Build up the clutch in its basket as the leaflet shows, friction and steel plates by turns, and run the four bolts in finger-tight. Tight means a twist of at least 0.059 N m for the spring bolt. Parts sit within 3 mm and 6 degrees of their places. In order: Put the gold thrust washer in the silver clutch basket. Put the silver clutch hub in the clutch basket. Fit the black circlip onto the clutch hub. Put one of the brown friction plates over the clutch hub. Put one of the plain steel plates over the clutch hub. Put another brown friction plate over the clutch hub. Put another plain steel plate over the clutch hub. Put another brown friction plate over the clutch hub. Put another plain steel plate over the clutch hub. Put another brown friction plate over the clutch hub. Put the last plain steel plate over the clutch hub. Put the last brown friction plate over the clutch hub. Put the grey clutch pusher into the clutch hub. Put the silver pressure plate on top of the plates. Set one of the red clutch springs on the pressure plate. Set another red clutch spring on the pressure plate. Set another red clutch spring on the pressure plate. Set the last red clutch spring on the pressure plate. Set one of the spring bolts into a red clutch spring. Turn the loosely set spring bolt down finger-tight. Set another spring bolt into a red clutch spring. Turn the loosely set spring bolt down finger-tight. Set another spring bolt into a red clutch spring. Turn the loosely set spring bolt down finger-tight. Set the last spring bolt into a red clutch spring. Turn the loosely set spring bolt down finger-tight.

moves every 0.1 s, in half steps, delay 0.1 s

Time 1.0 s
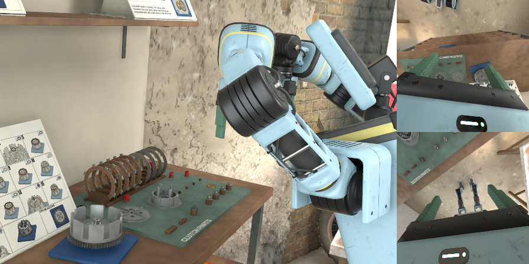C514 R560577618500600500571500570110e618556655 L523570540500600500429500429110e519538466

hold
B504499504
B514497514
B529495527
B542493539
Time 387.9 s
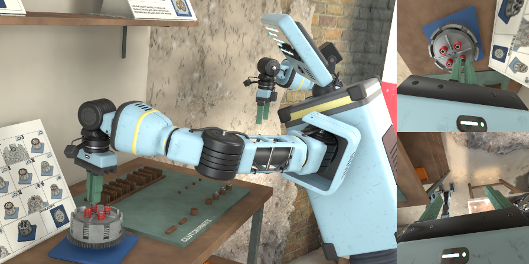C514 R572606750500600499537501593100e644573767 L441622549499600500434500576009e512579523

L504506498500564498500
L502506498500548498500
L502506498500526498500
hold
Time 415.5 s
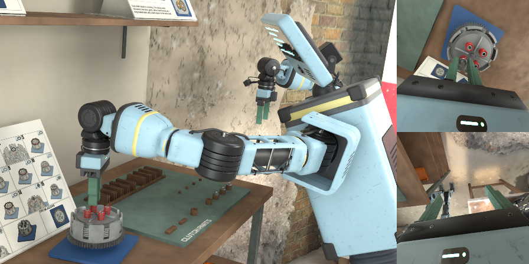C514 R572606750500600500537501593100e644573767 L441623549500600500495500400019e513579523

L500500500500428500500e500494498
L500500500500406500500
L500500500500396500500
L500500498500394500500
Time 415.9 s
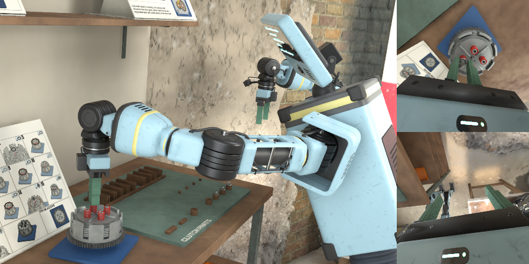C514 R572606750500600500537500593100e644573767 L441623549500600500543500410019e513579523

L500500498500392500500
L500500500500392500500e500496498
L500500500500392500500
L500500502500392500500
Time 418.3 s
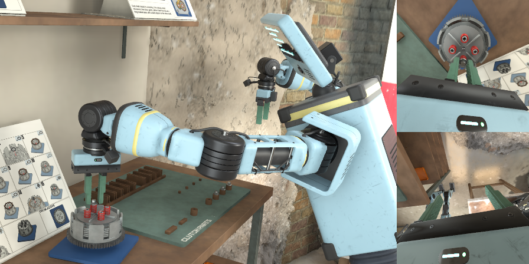C514 R572606750500600500537501593100e644573767 L441623549500600500408500460019e513578523

hold
hold
L500500500500500500481
hold
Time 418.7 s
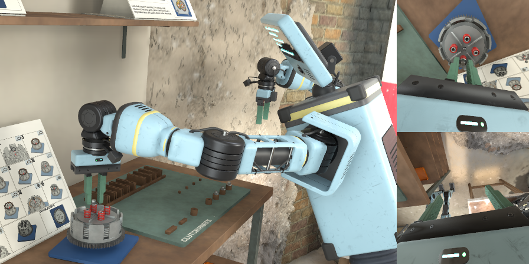C514 R572606750500600500537501593100e644573767 L441623549500600500411500455019e513579523

hold
hold
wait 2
L500502500500510500500
L500502500500532500500
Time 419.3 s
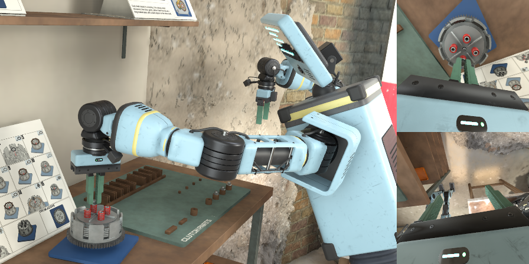C514 R572606750500600500537501593100e644573767 L441623549500600500411500455009e513579523

L500502500500558500500
Re500502500 L500502500500584500500e500494500
L500502500500600500500
L500502500500606500500
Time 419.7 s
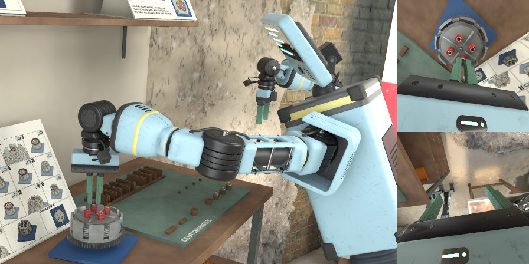C514 R572606750500600500537501593100e644573767 L441623549500600500400500494009e513578523

L500502500500608500500
L502500500500608500500
L502500500500608500500
L502502500500608498500
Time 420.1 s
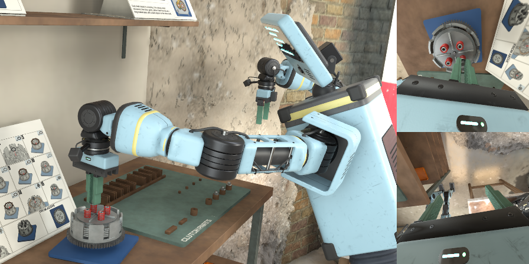C514 R572606750500600499537501593100e644573767 L441623549499600500426500568009e513579523

L502502500500608498500e498496500
L502502500500608500500
L502502500500608500500
L502502500500608500500
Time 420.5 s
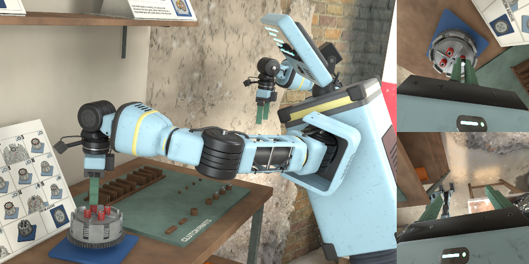C514 R572606750500600499537501593100e644573767 L441623549499600500498500600009e513578523

L502500498500608500500
L502500498500608498500
L502500498500606498500e498496500
L502502498500608500500
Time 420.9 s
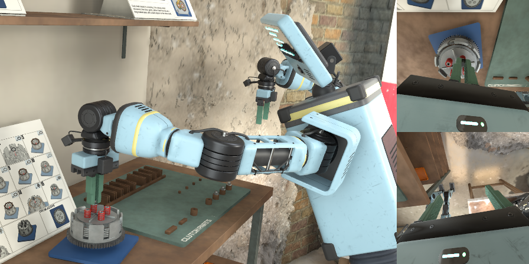C514 R572606750500600500537501593100e644573767 L441623549500600501571500571009e513579523

L502500498500608500500
L502500498500608500500
L500500498500608500500
L500500498500608500500e498496500
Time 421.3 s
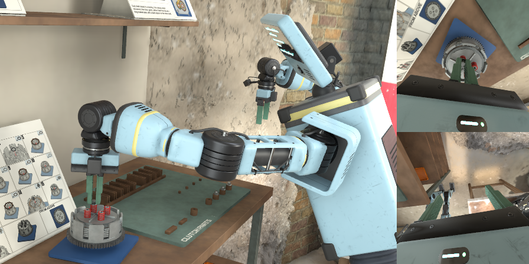C514 R572606750500600500537501593100e644573767 L441623549500600501600500508009e513579523

L500500498498608500500
L500500498498608500500
L502500500500608500500
L502500500500608500500
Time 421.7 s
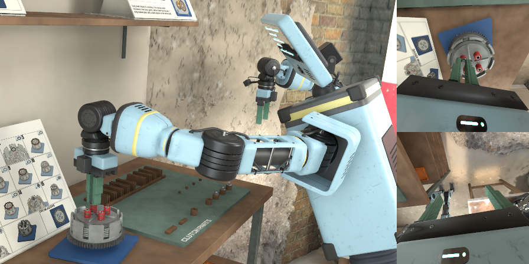C514 R572606750500600500537501593100e644573767 L441623549500600500568500426011e513579523

L500500498500598500500
L500500498500576500500e498494500
L500500500498550500500
L500500500498524500500
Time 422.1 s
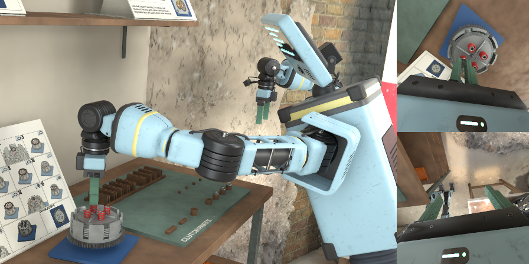C514 R572606750500600499537501593100e644573767 L441623549500600501504501400010e513579523

hold
hold
hold
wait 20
L500500498500506500500
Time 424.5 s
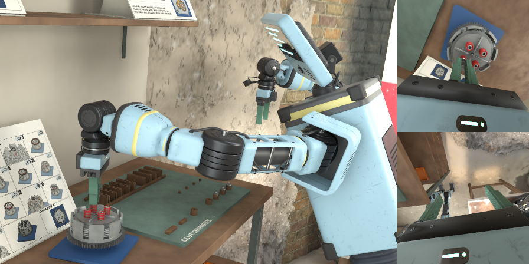C514 R572606750500600500537501593100e644573767 L441623549500600500494500400010e513578523

L500500498500510500500
L502500500500516500500
L502500500500522500500
L500500500500520500500
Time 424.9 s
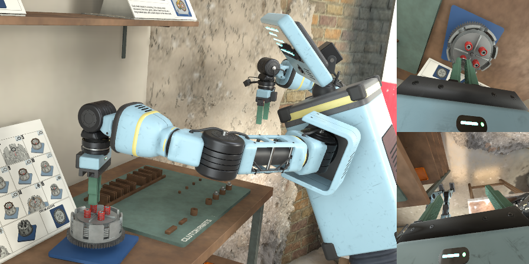C514 R572606750500600500537501593100e644573767 L441623549500600500485500401010e513579523

L500500498500514498500
hold
L500500500500502500500
hold
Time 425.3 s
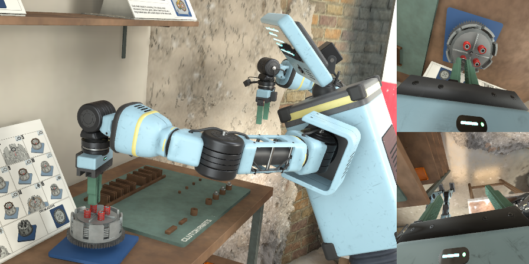C514 R572606750500600499537501593100e644573767 L441623549501600500477500403010e512579523

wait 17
L500500500500500500514
L500500500500500500509
hold
hold
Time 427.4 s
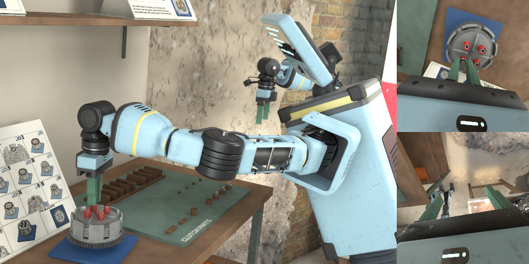C514 R572606750500600500537501593100e644573767 L441623549501600500477500403017e512579523

L500500500500496500500
L500500500500486500500
L500500500500472500500
L500500500500458500500
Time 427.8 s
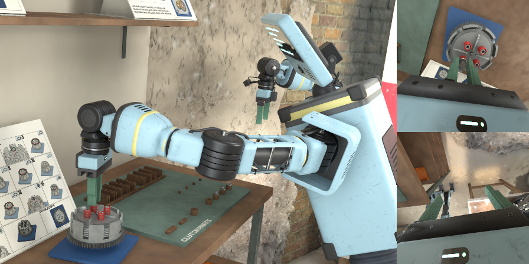C514 R572606750500600500537501593100e644573767 L441623549501600500481500402019e512579523

L500500500500450500500
L500500500500456500500
L500500500500470500500
L500500500500486500500
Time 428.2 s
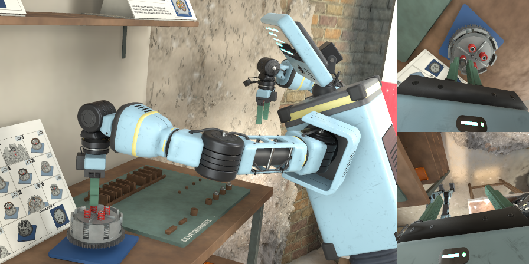C514 R572606750500600500537501593100e644573767 L441623549501600500517500401019e512579523

hold
hold
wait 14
L500500500500500500481
hold
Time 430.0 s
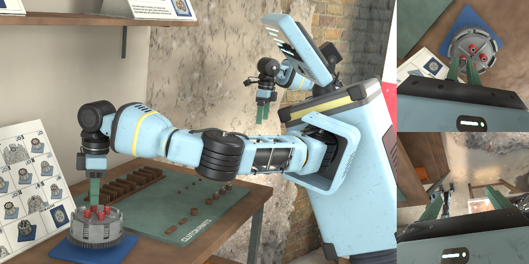C514 R572606750500600500537501593100e644573767 L441623549501600500520500402019e512579523

hold
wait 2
L500500500500502500500
L500500500500506500500
L500500500500508500500
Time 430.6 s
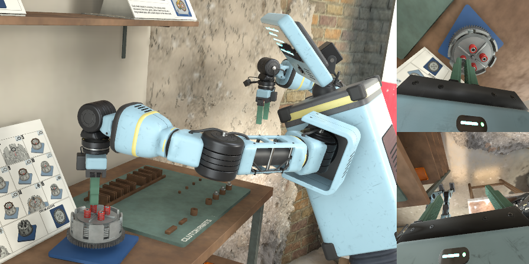C514 R572606750500600500537501593100e644573767 L441623549500600500519500402009e512579523

L500500500500510500500
L500500500500510500500
L500500500500510500500
L500500500500508500500
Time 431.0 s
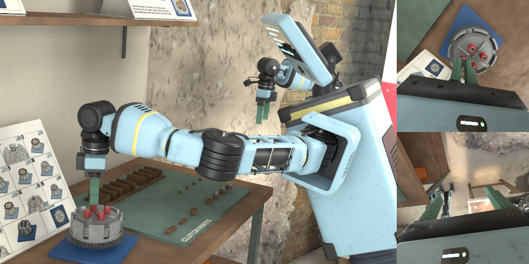C514 R572606750500600500537501593100e644573767 L441623549500600500513500401009e512579523

L500502500500508500500
hold
hold
L500500500500502500500
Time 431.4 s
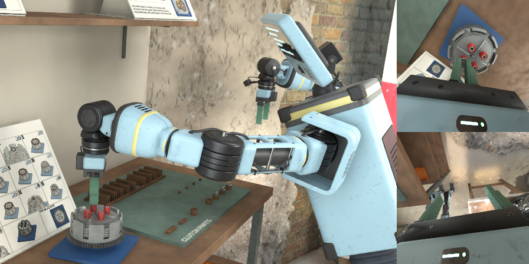C514 R572606750500600500537501593100e644573767 L441623549501600500509500400009e512579523

hold
hold
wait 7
L500502500500504500500
L500502500500508500500
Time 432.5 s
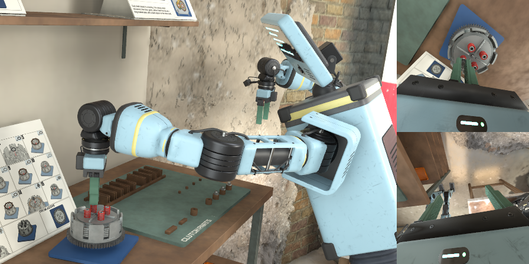C514 R572606750500600500537501593100e644573767 L441623549501600500508500400009e512579523

L500502498500508500500
L500502498500508500500
L500502498500510500500
L500502500500510500500
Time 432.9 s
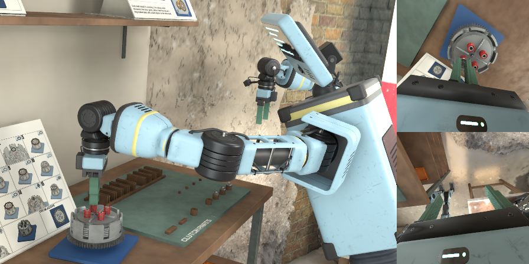C514 R572606750500600500537501593100e644573767 L441623549500600500504500400010e512579523

L500502500500508500500
L500502498500508500500
L500502498500506500500
hold
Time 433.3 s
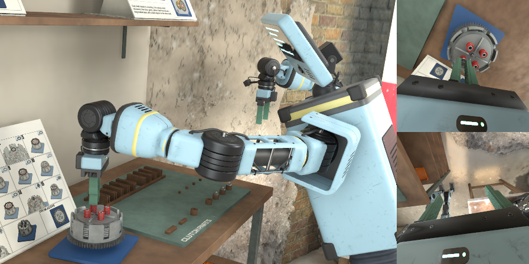C514 R572606750500600499537501593100e644573767 L441623549500600500497500400010e513579523

hold
L500502498500500500514
L500502500500500500510
L500500500
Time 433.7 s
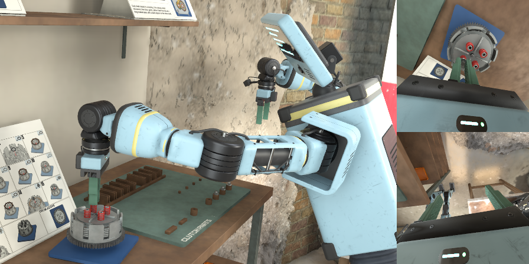C514 R572606750500600499537501593100e644573767 L441623549500600500496500400011e513579523

hold
hold
hold
L500496500
L500492502
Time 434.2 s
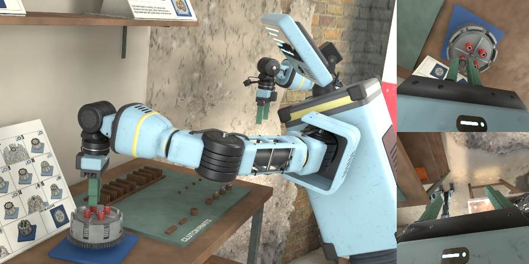C514 R572606750500600500537501593100e644573767 L441623549500600500496500400020e513579523

L500488502500498500500
L500484500500494500500
L502478502500486500500
L504476504500478500500
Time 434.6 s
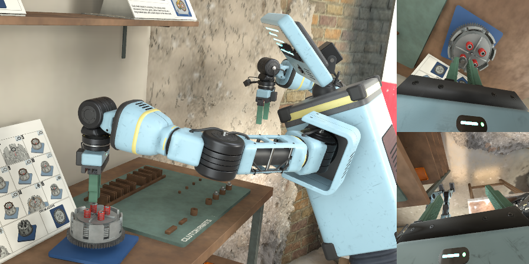C514 R572606750500600500537501593100e644573767 L441620549500600500499500400020e512579523

Re500500498 L508480510500472500500e502486500
L514484514500468500500
L522488522500464500500
L527494529500464500500
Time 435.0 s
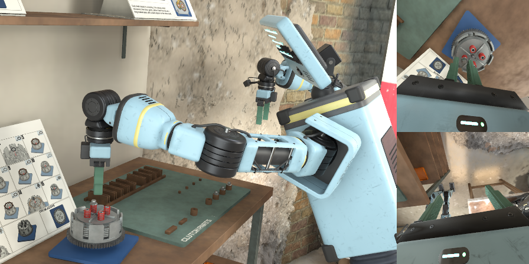C514 R572606750500600500537500593100e644573767 L443616552500600500521500402020e513577523

L531500533500464498500
L533500533500464498500
L533500533500464500500
L533500533500464500500
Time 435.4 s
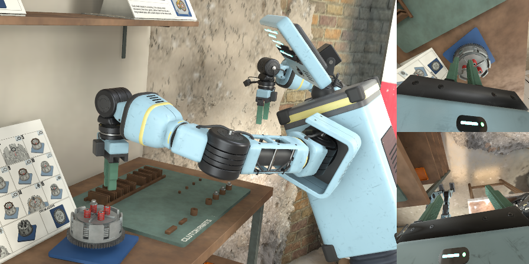C514 R572606750500600500537500593100e644573767 L450616559500600500547500412020e515577520

L533500533500466500500
L533500533500464500500
L533500533502464498500
L533500535502464498505
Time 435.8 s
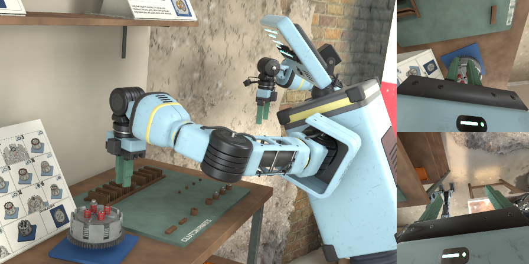C514 R572606750500600500537501593100e644573767 L457616566500600500569500428020e516578519

L533500535500464500500
L533500535500464500500
L533500533500464500497
L533498533500466500500
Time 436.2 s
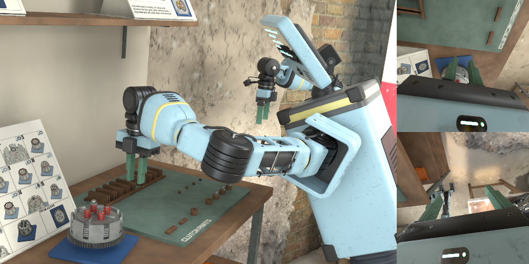C514 R572606750500600500537501593100e644573767 L464616573500600500586500449025e516578518

L533498535500466498500e500490502
L533500535502464498500
L533500535502464500500
L533500533500464500500
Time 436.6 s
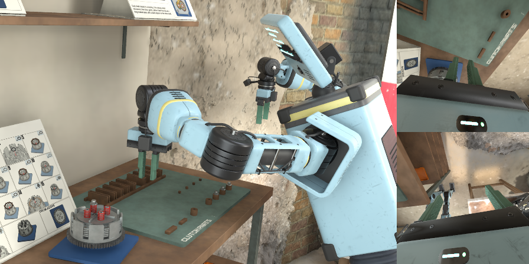C514 R572606750500600500537501593100e644572767 L471615580500600500595500470022e516576519

L533498533500464500500
L533502535500464500500
L535504535500464500500
L537506537500464500500
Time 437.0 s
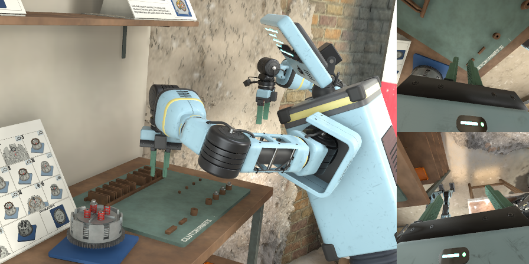C514 R572606750500600500537500593100e644573767 L478615587500600500600500496022e515576521

L535508539500464498500
L535510539500464498500
L535510539500464500500
L535510539502464500500e490488518
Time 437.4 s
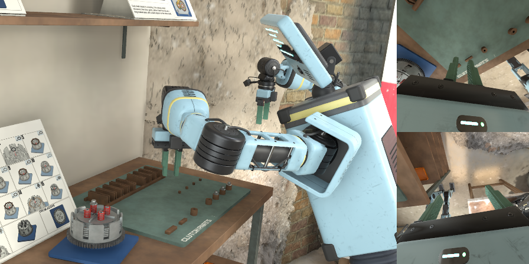C514 R572606750500600500537500593100e644573767 L487617596500600500596500527022e512575524

L535510539502466500500
L535510539500466500500
L535512541500464500500
L533512539500464500500
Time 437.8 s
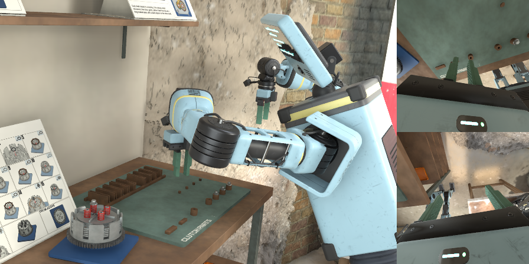C514 R572606750500600500537500593100e644572767 L495620605500600500586500551022e509573529

L535512539500464500500
L535510539500464500500
L535510539500464500500e485486534
L535510539502464500500
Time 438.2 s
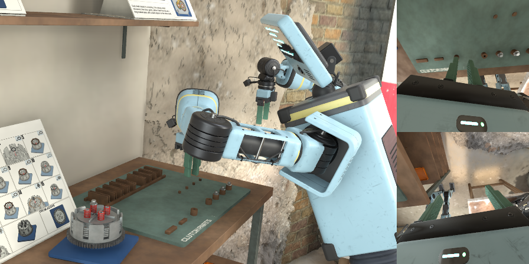C514 R572606750500600500537500593100e644572767 L502622613499600500569501572022e505572535

L535510537500464498500
L533508539500464500500
L535512539500464500500
L535512539502466500500
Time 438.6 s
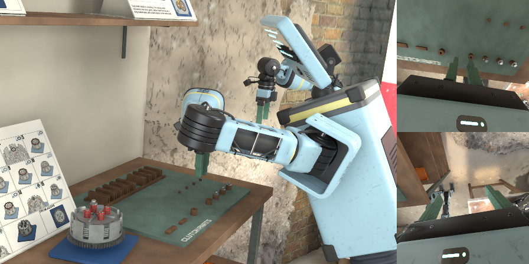C514 R572606750500600500537500593100e644573767 L509624620499600500550501587022e502569544

L535512539500464500500
L535510539500464500500
L533512537500466498500e491488546
L529516533500468498500
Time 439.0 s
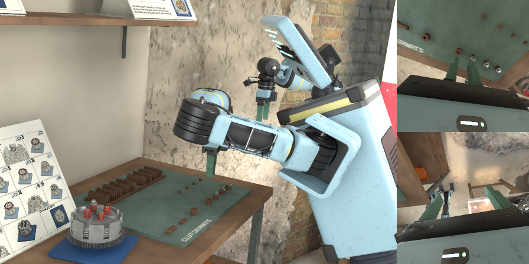C514 R572606750500600500537500593100e644573767 L517627630499600500522500597022e499568554

L523524526502472500500
L518530522502476500500
L512532518500480500500
L508530514500484500500
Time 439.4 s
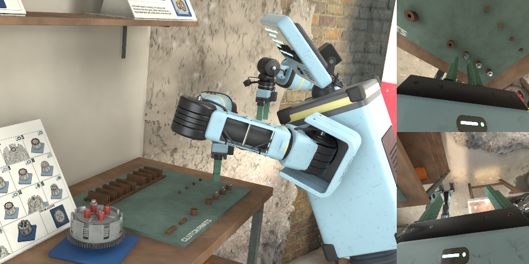C514 R572606750500600500537500593100e644573767 L522632636500600500502500600022e498567562

L504524510500488500500
L502514504500492500500
L502506502
hold
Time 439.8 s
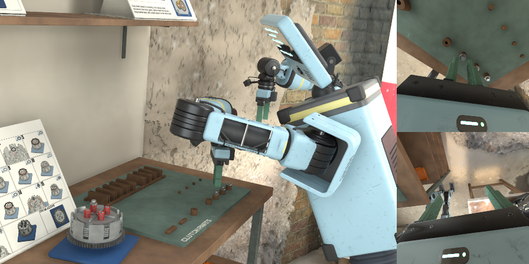C514 R572606750500600500537500593100e644573767 L523637637500600500494500600022e497570566

hold
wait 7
L500504500
L500508500
L500514500
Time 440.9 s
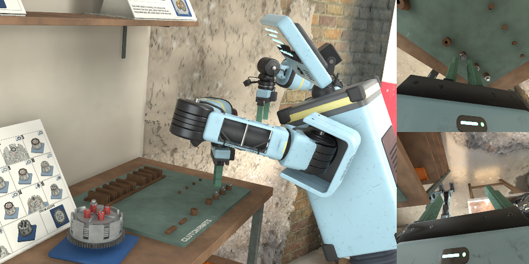C514 R572606750500600500537501593100e644573767 L523637637500600500494500600022e497570566

L500516500
L500516500
L500514500
L500512500
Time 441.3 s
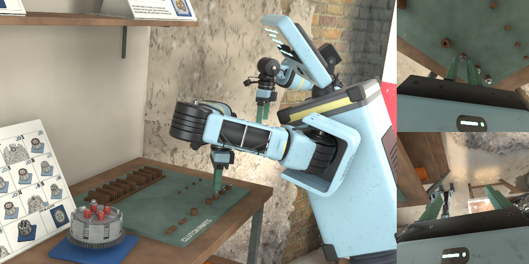C514 R572606750500600500537501593100e644573767 L523640637500600500494500600022e496572566

L500512500
L500510500
L500506500
hold
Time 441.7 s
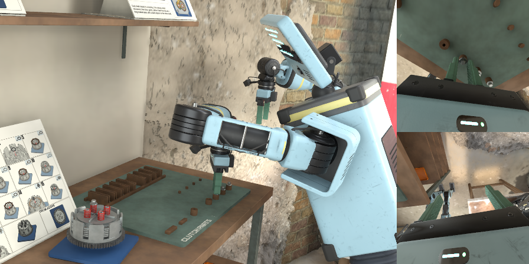C514 R572606750500600500537501593100e644573767 L523643637500600500494500600022e496573567

hold
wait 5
L498502500500500500494
L498504500
hold
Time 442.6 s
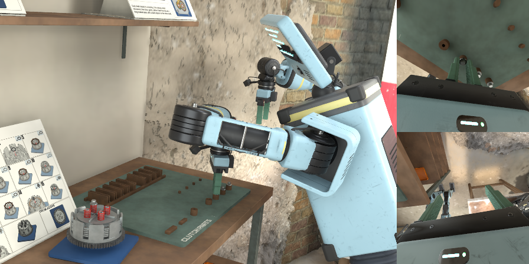C514 R572606750500600500537501593100e644573767 L523643637500600500494500600016e496573567

hold
hold
L500500500500500500484
hold
hold
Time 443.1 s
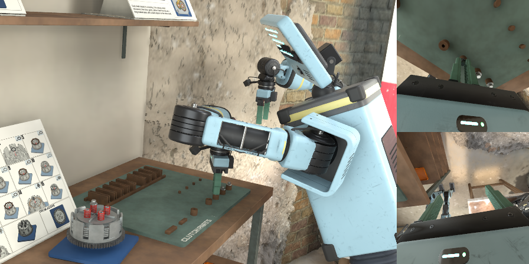C514 R572606750500600500537501593100e644573767 L523643637500600500494500600009e496574567

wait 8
L500498500
L500496500
L500492500
L500488500e502486500
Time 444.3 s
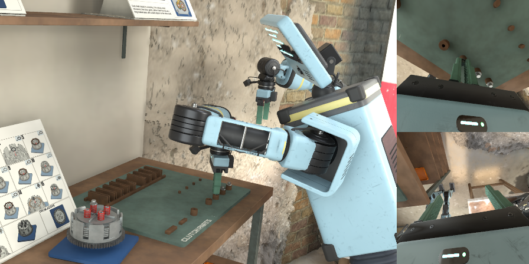C514 R572606750500600500537501593100e644573767 L523643637500600500494500600009e496573567

L500482500
L500478500
L498472498500498500500
L492468492500494500500
